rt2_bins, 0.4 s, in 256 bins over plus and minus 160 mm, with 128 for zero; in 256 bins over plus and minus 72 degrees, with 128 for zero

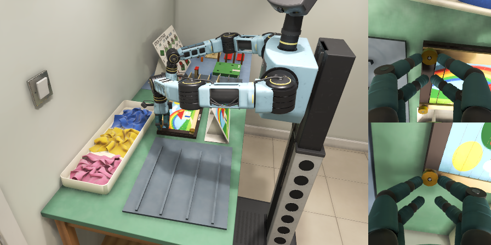R 585 -302 51, 8 3 -100, -30 95 0, 21, tips 18 -17 132, 19 19 132, -19 16 131, -19 -16 131. L 522 3 49, -8 -2 -100, 17 -99 0, 19, tips 19 18 131, 19 -18 131, -19 -9 128, -19 9 128. Base. Camera 181 1044 798, 19 -81 -56, -97 -24 2

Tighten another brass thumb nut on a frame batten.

0 128 126 128 128 128 115 212 128 127 128 128 129 127 128 128 128 128 128 128 128 129 128 128 129 115 244 128 132 129 128 124 130 128 123 130 128 133 130 128 128 128
